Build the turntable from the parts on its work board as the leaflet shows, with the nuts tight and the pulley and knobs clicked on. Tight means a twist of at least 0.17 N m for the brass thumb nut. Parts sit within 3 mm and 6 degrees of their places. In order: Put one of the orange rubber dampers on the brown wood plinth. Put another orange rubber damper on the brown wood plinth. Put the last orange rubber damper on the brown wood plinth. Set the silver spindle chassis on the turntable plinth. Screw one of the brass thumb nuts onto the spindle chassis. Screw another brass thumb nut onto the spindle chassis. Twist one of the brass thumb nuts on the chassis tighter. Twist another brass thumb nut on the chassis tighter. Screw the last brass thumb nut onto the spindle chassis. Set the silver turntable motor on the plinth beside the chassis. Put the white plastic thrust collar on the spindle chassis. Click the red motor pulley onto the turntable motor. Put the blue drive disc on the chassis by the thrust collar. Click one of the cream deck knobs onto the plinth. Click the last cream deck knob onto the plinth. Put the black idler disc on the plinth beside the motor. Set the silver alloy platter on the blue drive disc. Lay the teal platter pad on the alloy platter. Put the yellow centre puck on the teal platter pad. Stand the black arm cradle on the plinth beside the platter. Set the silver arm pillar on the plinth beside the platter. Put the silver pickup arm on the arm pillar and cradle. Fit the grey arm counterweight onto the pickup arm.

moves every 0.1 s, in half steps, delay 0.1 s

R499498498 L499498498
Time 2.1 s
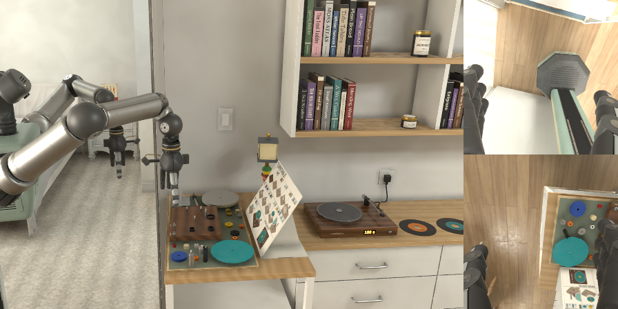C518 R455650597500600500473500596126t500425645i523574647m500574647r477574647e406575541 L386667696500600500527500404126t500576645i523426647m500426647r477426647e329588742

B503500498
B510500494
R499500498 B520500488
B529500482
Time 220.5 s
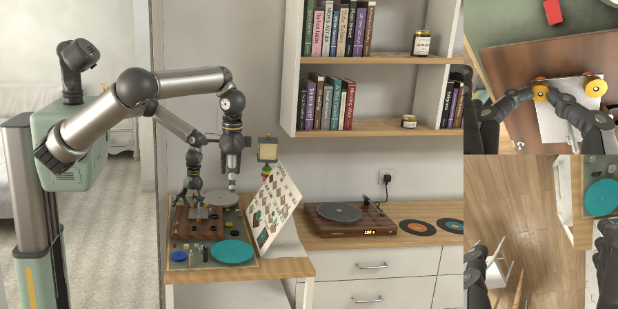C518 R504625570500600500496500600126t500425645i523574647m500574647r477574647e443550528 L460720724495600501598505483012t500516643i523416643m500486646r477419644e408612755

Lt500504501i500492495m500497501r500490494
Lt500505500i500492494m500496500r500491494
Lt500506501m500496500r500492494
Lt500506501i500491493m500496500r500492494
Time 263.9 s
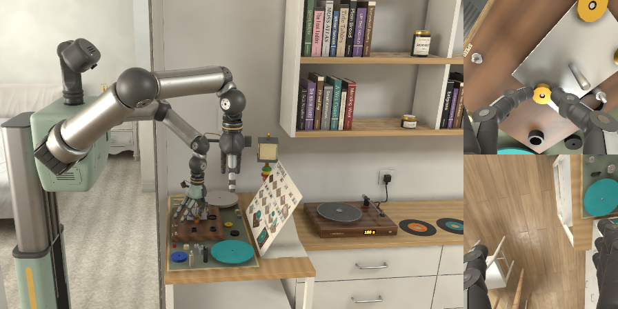C518 R504625570500600500496500600126t500425645i523574647m500574647r477574647e443550528 L467719698496600497576505564017t500520644i523402633m500485645r477402633e423614746

L500496497500610500500t500496499i500506504m500504499r500506505
L499498496500608500500t500497499i500503502m500503499r500506504e520488487
L499498496500610500500t500498499i500501500m500502499r500502501
L498498497500610500500t500499500i500498499m500501500r500498498
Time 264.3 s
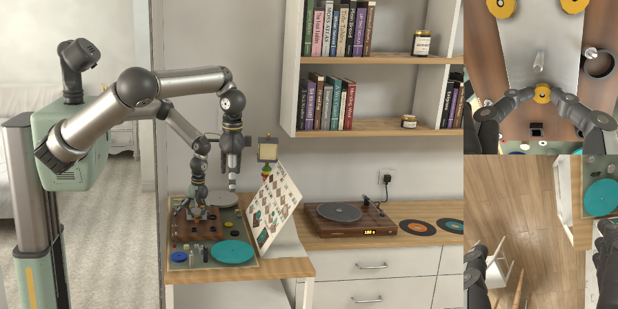C518 R504625570500600500496500600126t500425645i523574647m500574647r477574647e443549528 L467719698495600501599505488016t500520644i523409638m500486646r477409639e426612744

L497498500500592500500t500501500m500499500r500495497
L497498500500518500500r500497498
L497498500500438500500t500501500e500504500
L497498500499398498500t500501500m500500499
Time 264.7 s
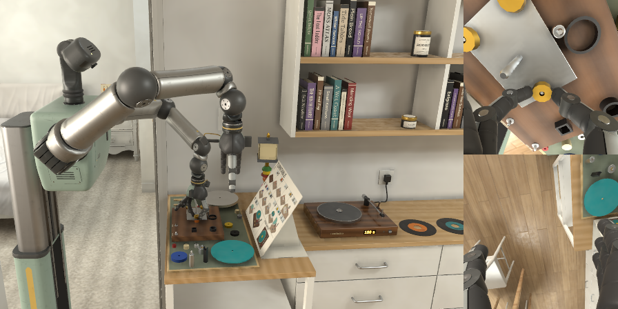C518 R504625570500600500496500600126t500425645i523574647m500574647r477574647e443549527 L467719698495600502589505455021t500522645i523407637m500483646r477405636e428611743

L499498498502392499500t500503500i500499500m500497500r500499499
L496500498500390500500m500497500
L496500498500392500500t500502499e491510505
L497500500500392500500t500501500i500497498m500498500r500498499
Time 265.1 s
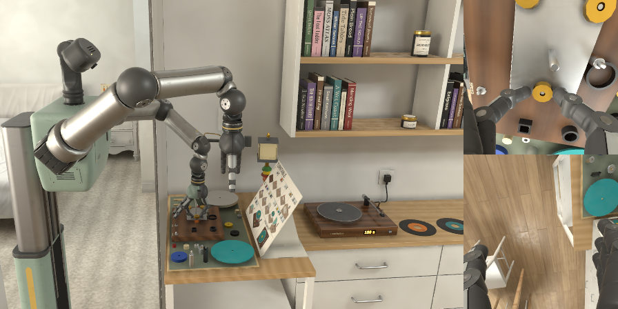C518 R504625570500600500496500600126t500425645i523574647m500574647r477574647e443550528 L467719698496600498595505532025t500524645i523407637m500481646r477405635e425613745

L500498497500392500500t500499500i500490492m500501500r500493494
L499498498500392500500t500496501
L499500498500406500500e491508505
L497500500500480500500t500499500
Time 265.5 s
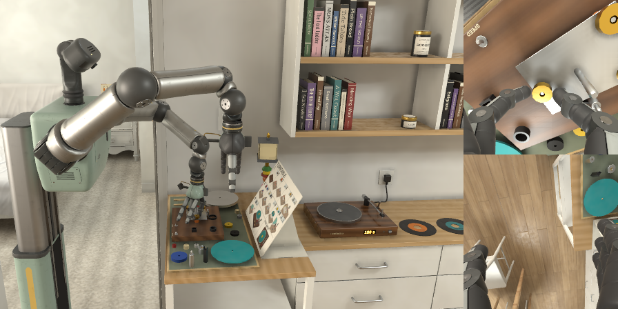C518 R504625570500600500496500600126t500425645i523574647m500574647r477574647e443550528 L468719698498600496543505590024t500523645i523399631m500481646r477399631e422615747

L496500498500562500500t500496498i500501500m500507498r500501501
L498500497500600500500t500492497i500504504m500513496r500505504e520488489
L500498497500610500500t500490497i500506505m500516495r500506505
L502498499500610500500i500506505r500506505
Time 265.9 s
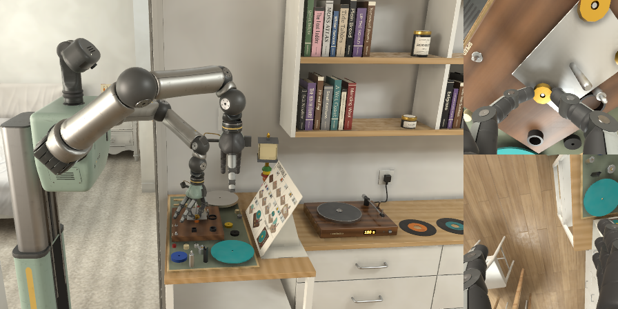C518 R504625570500600500496500600126t500425645i523574647m500574647r477574647e443550528 L467719698496600497576505564016t500519644i523400631m500486645r477401632e423614746

L500498497500608500500i500506505r500506505
L499498496500608500500t500494498i500506505m500510496r500507505
L500498497500608500500t500496499i500504503m500506498r500504503e520488487
L499498498500608500500t500499500i500499499m500501500r500498499
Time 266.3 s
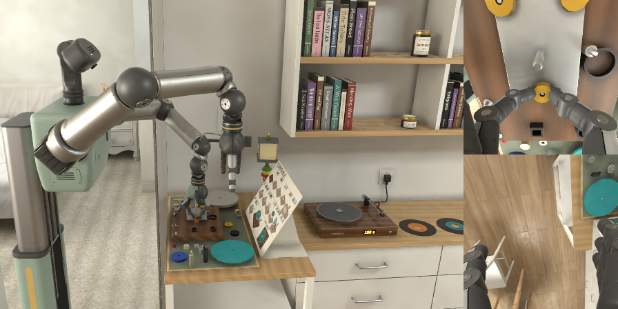C518 R504625570500600500496500600126t500425645i523574647m500574647r477574647e443550528 L467720698495600501599505489013t500518644i523407637m500487645r477408638e426613744

L498498497500594500500t500501500i500496497m500498500r500495496
L496498498500518500500t500502500i500498498m500498500
L496498498500438500500t500502500i500498498m500498500
L497498500500400500500t500503500i500497497m500498500r500500499e494506505
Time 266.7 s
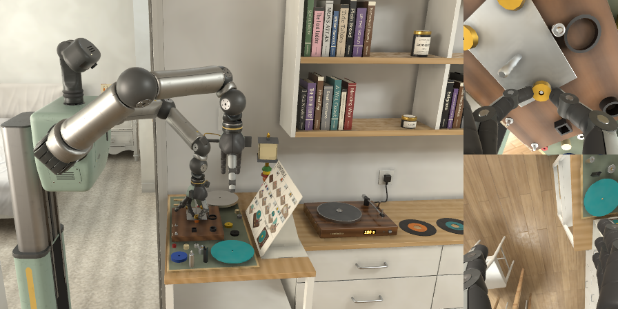C518 R504625570500600500496500600126t500425645i523574647m500574647r477574647e443549528 L467719697495600502589505455017t500519644i523407637m500484645r477407637e428611743

L497498500502392499500t500504500m500497500r500500499
L497498500500390500500i500496497m500496500
L496498498500392500500t500502500i500497498m500497500r500496497
L496498498500392500500r500494495
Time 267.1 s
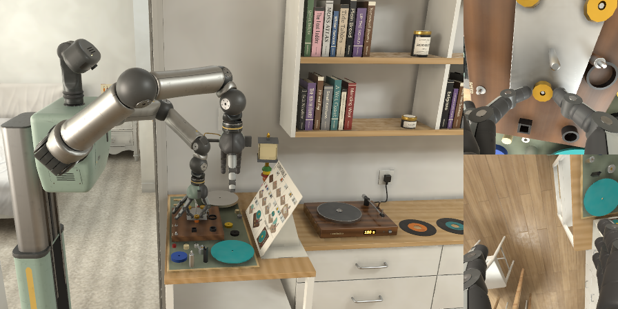C518 R504625570500600500497500600126t500425645i523574647m500574647r477574647e443550528 L467719697495600498595505532025t500523644i523403634m500481646r477411640e425613745

L499498498500392500500t500500501i500495496m500500501r500486489e489506506
L499498498500394500500t500501501m500500501
L499498498500406500500t500497500i500499499m500505499r500491492
L497500500500480500500t500492498i500503503m500512496r500500499
